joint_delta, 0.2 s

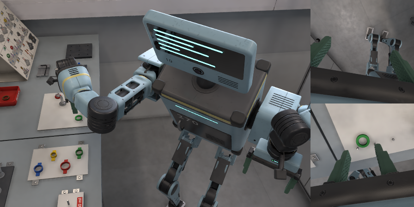R joints 127 -8 85 127 81 90 111, 273 -517 79, -1 0 -100, -78 -63 0, 46. L joints 31 128 29 129 -43 85 -133, 319 291 244, 0 0 -100, 0 -100 0, 110. Torso joints 368. Base. Camera 909 260 951, -65 -38 -66, -53 85 3

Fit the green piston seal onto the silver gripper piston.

R488505530501528482490500 L497501500501499497501500 T501 B500500500
